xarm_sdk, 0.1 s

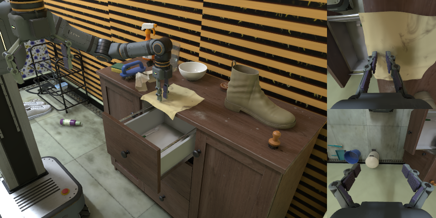R 607 19 556, 0 0 -100, 0 100 0, 106. L 486 536 252, 0 0 -100, 5 100 0, 23. Camera 1207 -181 813, -60 60 -53, 71 71 0
right.set_servo_cartesian([607.0, 19.1, 556.2, -179.9, -0.2, 180.0])
right.set_gripper_position(850)
left.set_servo_cartesian([486.4, 536.1, 252.4, 179.8, 0.1, 177.0])
left.set_gripper_position(188)

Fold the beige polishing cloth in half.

right.set_servo_cartesian([606.9, 19.2, 556.5, -179.9, -0.1, 180.0])
left.set_servo_cartesian([490.9, 578.1, 267.9, 179.8, 4.9, 177.0])
